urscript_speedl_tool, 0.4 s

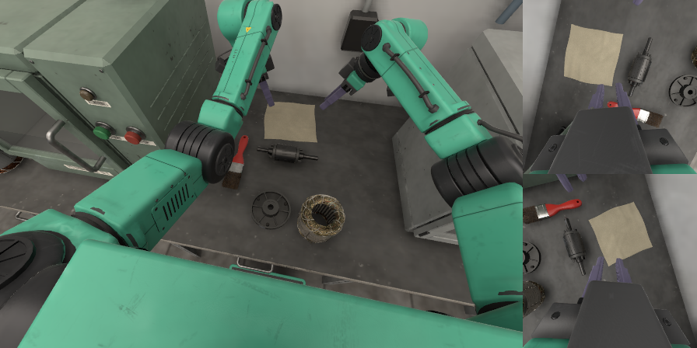R 192 432 489, -36 90 25, 55 -2 84, 22. L 24 432 505, 31 95 9, 21 2 -98, 22. Camera 620, 0 87 49, 100 0 0

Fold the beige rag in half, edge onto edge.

speedl(in_tool([-0.016, -0.001, 0.030, 0.00, 0.00, 0.00]), a=5) # right
rq_move(184) # right
speedl(in_tool([-0.012, 0.003, 0.030, 0.00, 0.00, 0.00]), a=5) # left
rq_move(186) # left
